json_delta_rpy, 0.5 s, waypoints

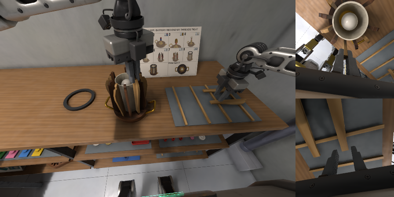R 426 -388 71, 0 -1 -100, -100 3 0, 31. L 383 12 238, 0 0 -100, 54 -84 0, 7. Base. Head -5 48. Camera 119 -7 429, 67 -6 -74, -9 -100 0

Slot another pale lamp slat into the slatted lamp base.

{"right": {"position": {"x": -0.1, "y": 0.0, "z": 0.1}}, "left": {"position": {"x": 4.2, "y": 1.6, "z": -8.0}, "grip": 0.00}, "base": {"forward": 0.1, "left": 0.0, "turn_left": 0.0}}
